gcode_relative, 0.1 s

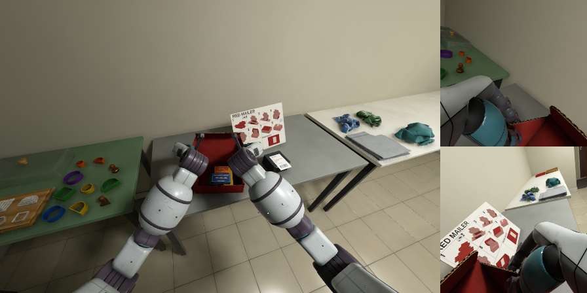R 722 -127 994, 72 27 -63, 33 -94 -3, 1, tips 21 45 153, 30 68 154, 5 67 155. L 717 147 994, 73 -25 -64, -30 -95 3, 1, tips 21 -47 153, 31 -69 156, 6 -69 154. Base. Head 0 42. Camera 155 0 1518, 74 0 -67, 0 -100 0

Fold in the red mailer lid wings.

T1 G91 G1 X-1.2 Y4.1 Z0.0 A0.0 B0.3 C2.0 S5.1
T1 M100 (thumb) 0.0 -2.8 -0.1
T1 M100 (index) 0.0 2.4 0.1
T1 M100 (middle) 0.2 2.4 0.0
T2 G91 G1 X-2.2 Y-4.2 Z0.2 A0.0 B0.2 C-2.3 S5.5
T2 M100 (thumb) 0.1 3.6 0.0
T2 M100 (index) 0.3 -3.4 -0.5
T2 M100 (middle) 0.0 -2.9 0.0
